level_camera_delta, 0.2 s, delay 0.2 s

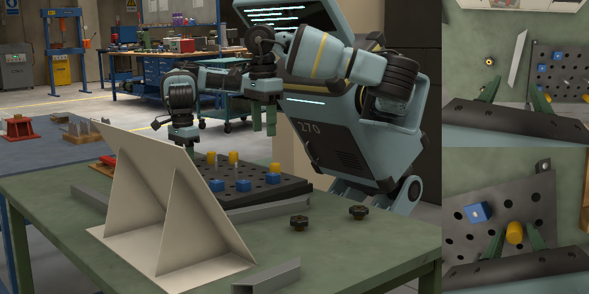R -128 411 1593, 1 100 0, -57 0 82, 46. L 91 243 1248, 0 100 0, -40 0 92, 60. Base. Camera 465, -1 22 98, 100 5 0

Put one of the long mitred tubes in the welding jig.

R499460502500500500503 L500516500500500500503
